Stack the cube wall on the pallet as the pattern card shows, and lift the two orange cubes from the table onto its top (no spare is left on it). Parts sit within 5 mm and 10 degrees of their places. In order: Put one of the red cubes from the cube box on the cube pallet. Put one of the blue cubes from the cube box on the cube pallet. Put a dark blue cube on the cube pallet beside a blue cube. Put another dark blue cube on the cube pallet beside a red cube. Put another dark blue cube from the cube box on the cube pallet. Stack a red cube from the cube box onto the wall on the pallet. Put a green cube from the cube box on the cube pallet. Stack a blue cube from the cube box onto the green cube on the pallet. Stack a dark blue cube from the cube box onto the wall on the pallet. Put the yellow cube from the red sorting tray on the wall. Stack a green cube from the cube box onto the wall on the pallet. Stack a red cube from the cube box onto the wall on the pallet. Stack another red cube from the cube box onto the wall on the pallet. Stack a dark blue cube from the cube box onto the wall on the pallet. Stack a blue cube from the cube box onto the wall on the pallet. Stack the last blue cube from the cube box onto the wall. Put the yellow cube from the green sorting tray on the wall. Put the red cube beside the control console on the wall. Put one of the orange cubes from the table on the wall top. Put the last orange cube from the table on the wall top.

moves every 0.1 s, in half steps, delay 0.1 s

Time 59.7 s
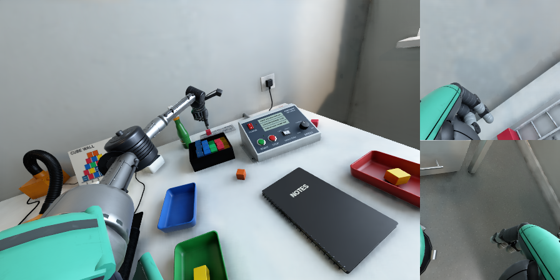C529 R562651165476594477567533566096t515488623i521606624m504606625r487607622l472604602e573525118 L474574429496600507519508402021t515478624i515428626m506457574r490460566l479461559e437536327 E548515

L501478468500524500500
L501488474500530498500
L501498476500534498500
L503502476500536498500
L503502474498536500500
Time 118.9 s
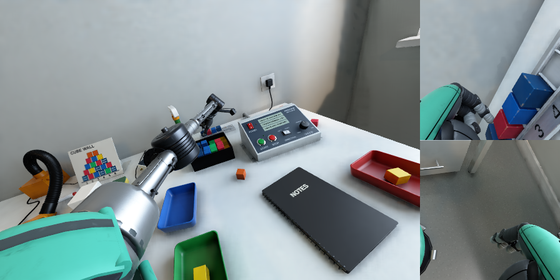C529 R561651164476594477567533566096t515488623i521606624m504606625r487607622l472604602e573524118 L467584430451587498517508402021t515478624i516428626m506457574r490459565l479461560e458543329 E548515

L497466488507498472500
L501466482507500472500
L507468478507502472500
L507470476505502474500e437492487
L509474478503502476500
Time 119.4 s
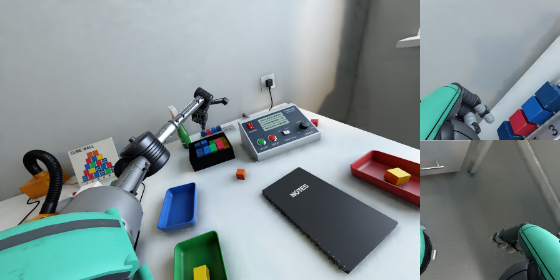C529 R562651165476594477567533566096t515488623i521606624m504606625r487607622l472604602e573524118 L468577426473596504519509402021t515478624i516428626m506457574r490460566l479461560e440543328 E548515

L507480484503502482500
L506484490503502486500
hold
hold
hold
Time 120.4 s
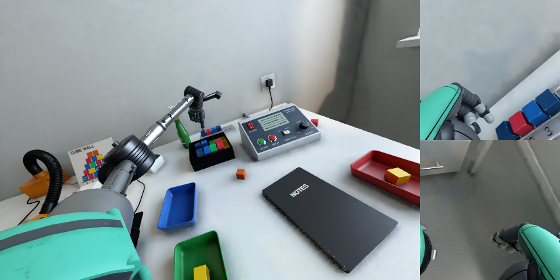C529 R562651165476594477567533566096t515488623i521606624m504606625r487607622l472604602e573524118 L468576426488599505519507402021t515478624i516428626m506457574r490460566l479461560e436542327 E548515

L485524519500500492500
L489526516
L496528508500502498500
L498528504
L498526502
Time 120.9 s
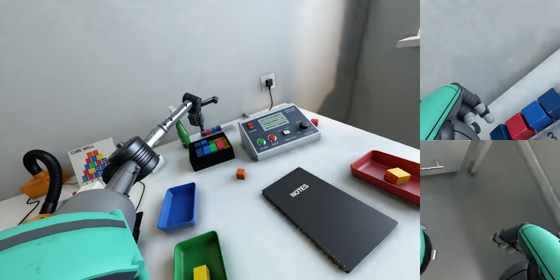C529 R561651164476594477567533566096t515488623i521606624m504606625r487607622l472604602e573524118 L466583429492600505519506402021t515478624i516428626m506457574r490460566l479461560e436544327 E548515

L498520500
L500514500
hold
hold
L498500498
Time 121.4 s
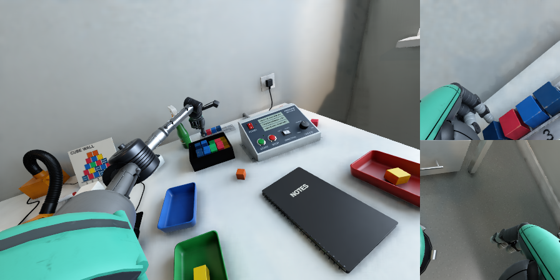C529 R562651165476594477567533566096t515488623i521606624m504606625r487607622l472604602e573524118 L466586430492600505519506402021t515478624i516428626m506457574r490460566l479461560e436545327 E548515

hold
hold
Lt500496500i499506499
hold
Lt501496500i500506499
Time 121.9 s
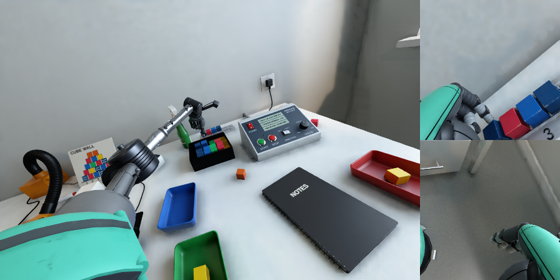C529 R562651165476594477567533566096t515488623i521606624m504606625r487607622l472604602e573524118 L466586429492600505519506402016t515476624i515432625m506457574r490460566l479461560e436545326 E548515

Lt500496500i500504500
Li500504500
Lt500496500
Lt500499500i500501500
Lt501495499i501505499m500500499r500500499l500500499
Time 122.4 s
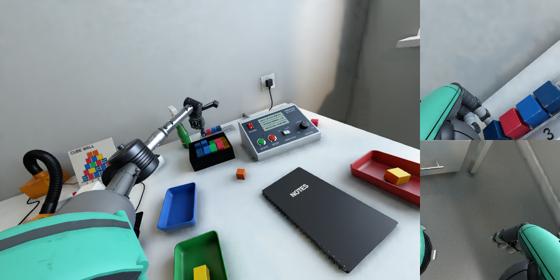C529 R562651165476594477567533566096t515488623i521606624m504606625r487607622l472604602e573524118 L466586429492600505519506402013t515474625i515435625m506457574r490460566l479461560e436545327 E548515

L500498500t501491497i502509497m500500497r500500497l500500497
L498498500t501489497i502511497l501500497
L496498500t501488497i501511497m500500497r500500497
L494498500m500500497r500500497l501499497
Lm500500497
L498502500m500500497r500500497
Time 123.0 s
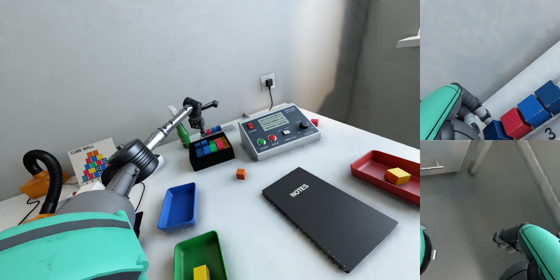C529 R561651165476594477567533566096t515488623i521606624m504606625r487607622l472604602e573524118 L465586429492600505519506402011t515473624i515436625m506457570r490460562l479461556e436545326 E548515

Lm500500497r500500497l500500498
hold
Lm500500497r500499497l500500498
hold
hold
Lt501494499i501505499
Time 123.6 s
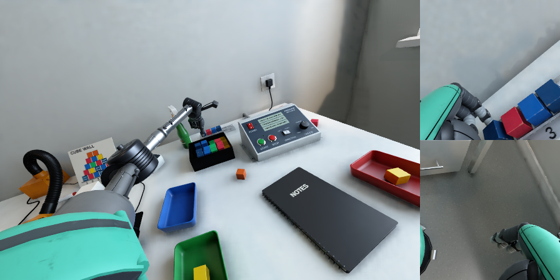C529 R562651165476594477567533566096t515488623i521606624m504606625r487607622l472604602e573524118 L465586429492600505519506402011t515473624i515437625m507456565r491459557l479460552e435545326 E548515

Lt499500500i500501500m500500501r500501501l500500501
Lt500501500i500499500
Lt500502500i500498500
Lt500502500i500498500
Lt500502500i500497500
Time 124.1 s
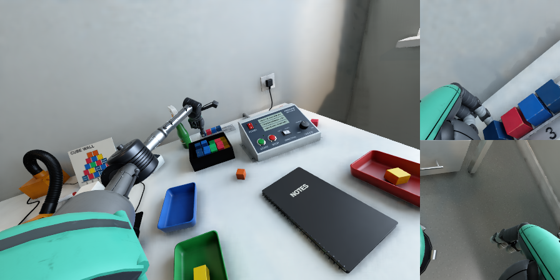C529 R562651165476594477567533566096t515488623i521606624m504606625r487607622l472604602e573524118 L465586429492600505519506402015t515475624i515434625m507456566r491460558l479460553e436545326 E548515

Lt500503500i500496500m500500501
Lt500502500i500496500m500500502r500500502l500500502
Lm500500506r500500504l501502503
Li500498500m500500506r500501504
Lm500500505l501501503
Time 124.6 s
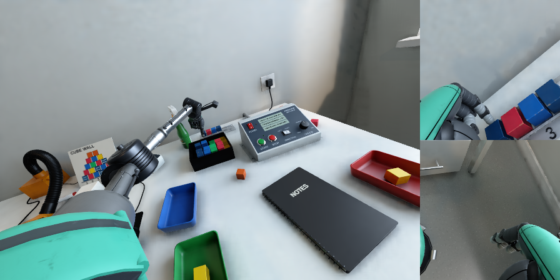C529 R562651165476594477567533566096t515488623i521606624m504606625r487607622l472604602e573524118 L465586429492600505519506402019t515478624i515430625m507457571r491460561l479462556e436545326 E548515

Lr499500502l500500502
L498496500m500500502r499500502
L498490498l500500501
L500476498r500500502l500500501
L502458498l500500501
L504444494
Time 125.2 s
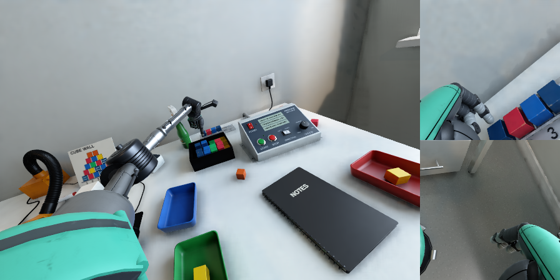C529 R562651165476594477567533566096t515488623i521606624m504606625r487607622l472604602e573524118 L465583429492600505519506402020t515478624i515429625m507457574r490461564l479462558e435544326 E548515

L507434488r500499501l500499501
L515442475
L524462455502498498500
L533484437e449494480
L535494431502500498500
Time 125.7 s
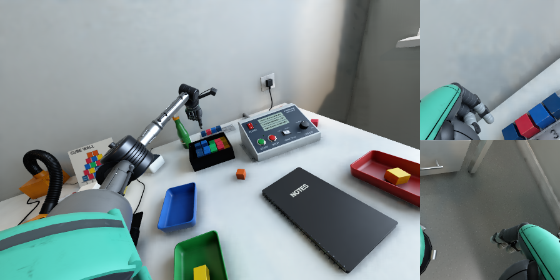C529 R561651165476594477567533566096t515488623i521606624m504606625r487607622l472604602e573524118 L469571423492600506520508402020t515478624i515429625m507457574r490460566l479461559e429542325 E548515

L531496429502500494500
L519498427502502490500
L505498422503502484500
L494500420503502480500
L484502421503502474500
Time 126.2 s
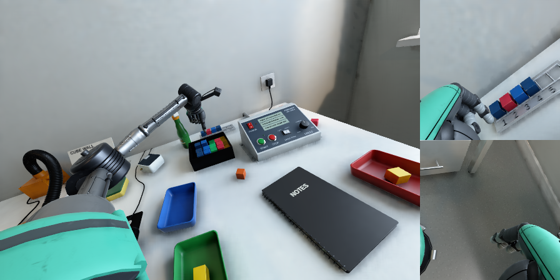C529 R561650164476594477567533566096t515488623i521606624m504606625r487607622l472604602e573524118 L473569404500600510519510402020t515478624i515429625m507457574r490460566l479461559e413539317 E548515

L473506427505502472500
L467506438505502470500
L464506452503504470500
L469506467503504476500
L479510479501502486500
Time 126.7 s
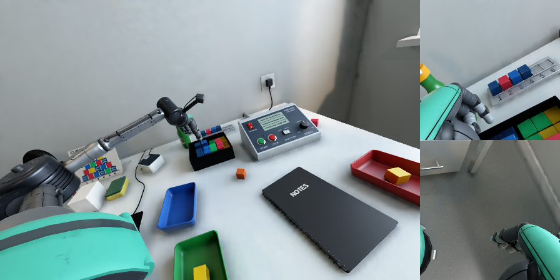C529 R561650164476594477567533566096t515488623i521606624m504606625r487607622l472604602e573524118 L466571390523596514519509402020t515478624i515429625m507457574r490460566l479461559e395531299 E548515

L491510488500500494500
hold
hold
hold
L498504500
L496512500
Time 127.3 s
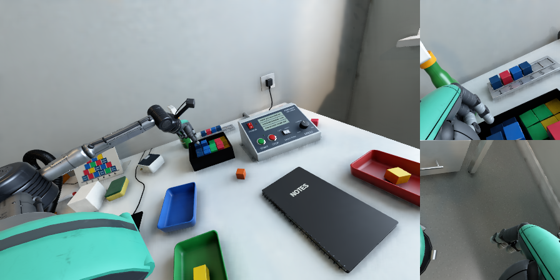C529 R561650164476594477567533566096t515488623i521606624m504606625r487607622l472604602e573524118 L465572387527595514519509402020t515478624i515429625m507457574r490460566l479461559e394530297 E548515

L494518500
L494520500
L496524498
L498524498
L500516500
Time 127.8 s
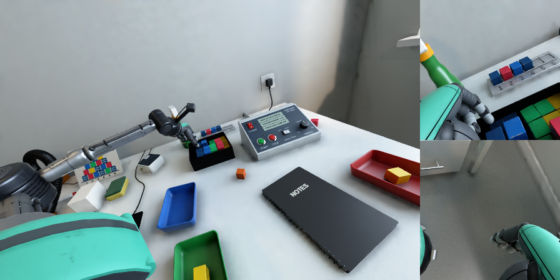C529 R561650164476594477567533566096t515488623i521606624m504606625r487607622l472604602e573524118 L464577387527595514519509402020t515478624i515429625m507457574r490460566l479461559e393529296 E548515

L498510500
hold
hold
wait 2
Lt501497500i500502500
Lt501495500i500505500
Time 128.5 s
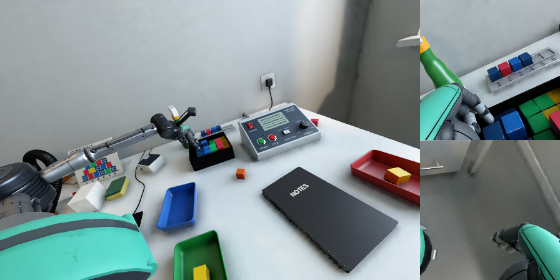C529 R561650164476594477567533566096t515488623i521606624m504606625r487607622l472604602e573524118 L463579387527595514519509402019t515477624i515429625m507457574r490460566l479461559e393529296 E548515

Lt500495500
Lt500496500i500505500
Lt500496500i500505500
Lt500499500i500505500
Lt500497499i500504499
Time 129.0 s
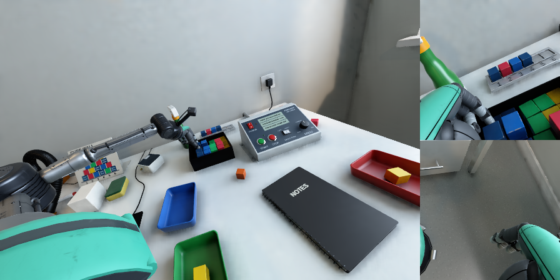C529 R561650164476594477567533566096t515488623i521606624m504606625r487607622l472604602e573524118 L463579387527595514519509402012t515473625i515435626m507457574r490460566l479461559e393529296 E548515

Lt500492498i501508498m500500498r500500498l500500498
Lt501487496i502511496m500500497r500500497l501500497
hold
L500498500t501486496i502512496m500500497r500500497l501499497
L500490500t501487497m500500497r500500497
L498480500m500500497l500500498
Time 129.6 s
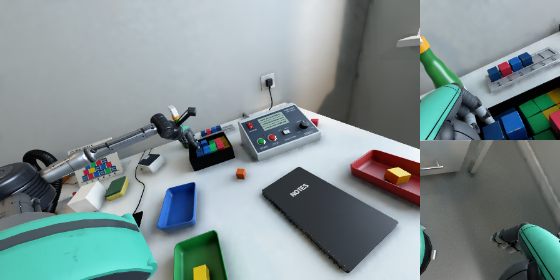C529 R561650164476594477567533566096t515488623i521606624m504606625r487607622l472604602e573524118 L463579387527595514519509402010t515471624i516436625m507457570r490460562l479460556e393529296 E548515

L498470500m500500497r500500497l500500498
L500464500
L508456504m500500497r500499497l500499498
L520456511
L543472526m500500497r500499498l500499498
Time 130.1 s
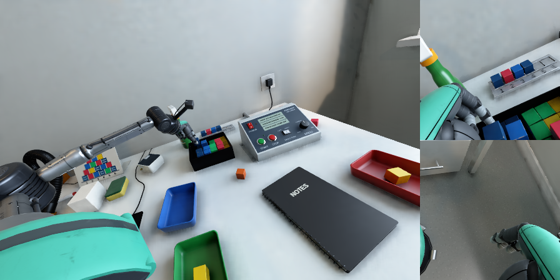C529 R561650164476594477567533566096t515488623i521606624m504606625r487607622l472604602e573524118 L464570388527595514519509402010t515471624i516436625m507456566r490459558l479460553e394530298 E548515

L564492541
L576502547
L576498549500500500500m500499499r499499499l500499499
L570496551
L564496555
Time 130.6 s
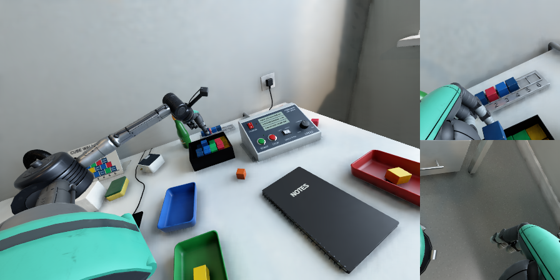C529 R561650164476594477567533566096t515488623i521606624m504606625r487607622l472604602e573524118 L481568397527595513519508402010t515471624i516436625m507456563r490458556l478458551e408537313 E548515

L557500559e568520549
L553500560
L551498562
L549502562
L545506566502500500500
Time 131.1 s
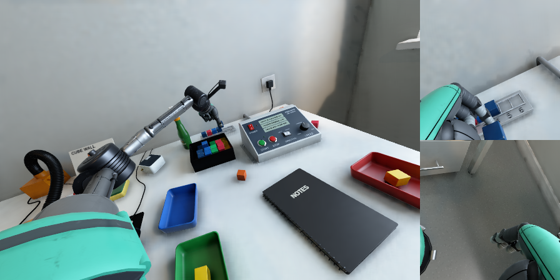C528 R562652165476594477567533566096t515488623i521606624m504606625r487607622l472604602e574525119 L496569412527595513519508402011t515471624i516436625m507456563r490458556l478458551e428543325 E548515

L537510566
L521516561
L510518556
L500524556
L498526554
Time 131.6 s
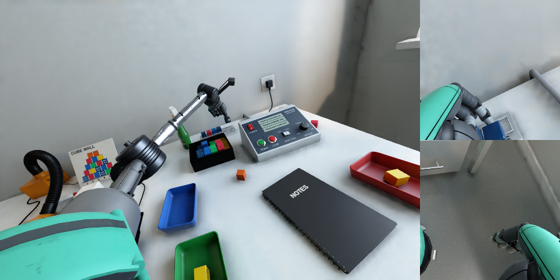C529 R562651165476594477567533566096t515488623i521606624m504606625r487607622l472604602e574525118 L503573427527595512519507402011t515471624i516436625m507456563r490458556l478458551e446544329 E548515

L498526546
L498526536
L497526524
L497526512
L498524506502500500500
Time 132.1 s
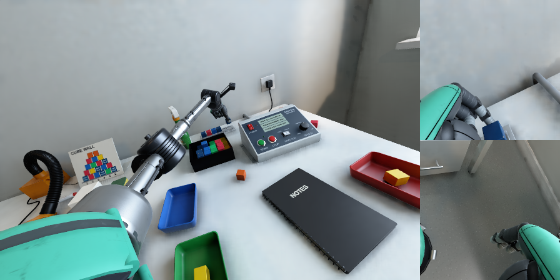C529 R562651165476594477567533566096t515488623i521606624m504606625r487607622l472604602e574525118 L503580436527595513519508402011t515471624i516436625m507456563r490458556l478458551e457545329 E548515

L500520504
L500516502
L500512500
hold
hold
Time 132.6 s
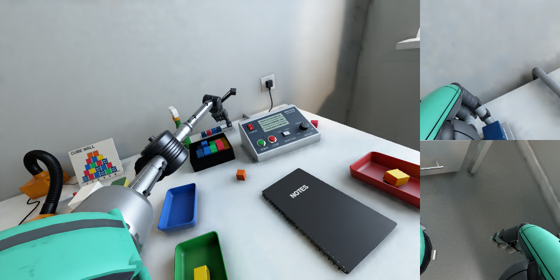C529 R562651165476594477567533566096t515488623i521606624m504606625r487607622l472604602e574525118 L504584436527595513519508402011t515471624i516436625m507456563r490458556l478458551e457546329 E548515

hold
hold
L498504502
L496508502498498500500
L498512502
L498510500
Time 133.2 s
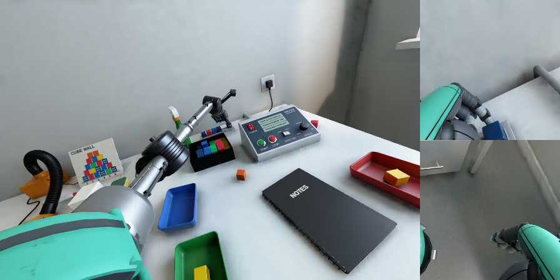C529 R562651165476594477567533566096t515488623i521606624m504606625r487607622l472604602e574525118 L503586437527595513520508402011t515471624i516436625m507456563r490458556l478458551e459546329 E548515

L500508500
L498510500t502487497i501512497r500499500
hold
hold
hold
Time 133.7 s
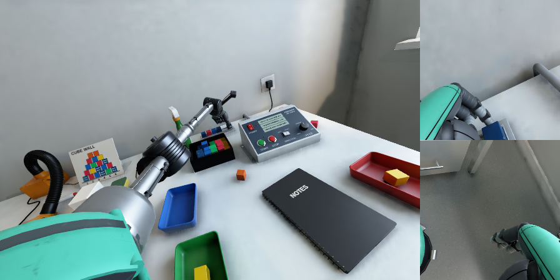C528 R562652165476594477567533566096t515488623i521606624m504606625r487607622l472604602e574525119 L503587437528595513519508402011t516472624i515437625m507456563r490457556l478458551e459547329 E548515

Lt501489497i501508498
Lt500497499i500503499
Lt499501500i500500499
Lt499502500i500500499
Lt500503500i500499500
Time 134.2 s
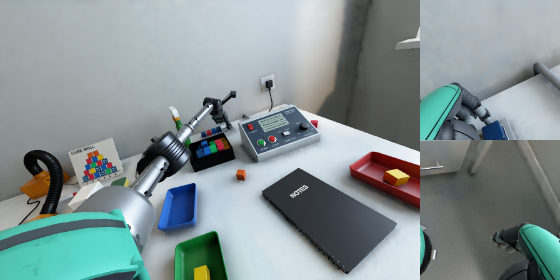C529 R562651165476594477567533566096t515488623i521606624m504606625r487607622l472604602e574525118 L503587437527595513519508402013t515474624i515435625m507456563r490457556l478458551e459547329 E548515

Lt500503500i500498500
Lt500505500i500494501m500500502r500501501l500501501
Lm500501506r500500503
Lm500502507r500501504l501502505
Lt500501500i500498500m499501507r500501507l501501503
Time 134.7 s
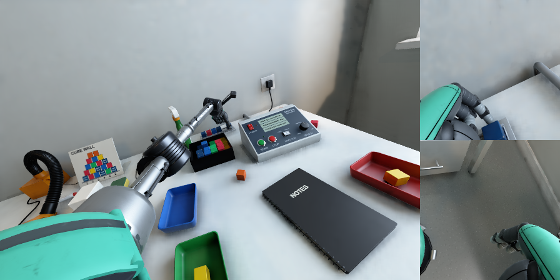C529 R562651165476594477567533566096t515488623i521606624m504606625r487607622l472604602e574525118 L503588437527595513519508402021t515479624i515429626m507457568r490458559l478459552e459547329 E548515

L500498500m499500505l501502506
L498490500m499499504r500501504
L498480500r500501503l500501504
L498468500r500500502
L500460496r500500501
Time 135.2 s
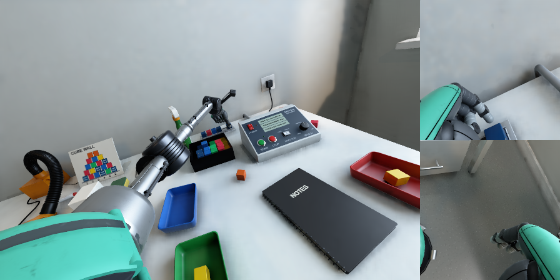C529 R562651165476594477567533566096t515488623i521606624m504606625r487607622l472604602e574525118 L503584437527595513520508402022t515479624i515428625m506457574r490460565l478461559e458546329 E548515

L497454488500504502500
L489450477498508506500e456484502
L475456467495512512500
L468464461495516516500
L468470459493518514500
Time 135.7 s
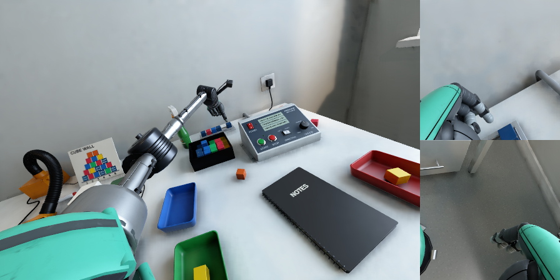C529 R561651164476594477567533566096t515488623i521606624m504606625r487607622l472604602e573524118 L498573430521597510512508401022t515479624i515428625m506457574r490459566l478461559e447542329 E548515

L472474463493516514500
L477480471496512510500
L485486481498508508500
L490494490498504504500
hold
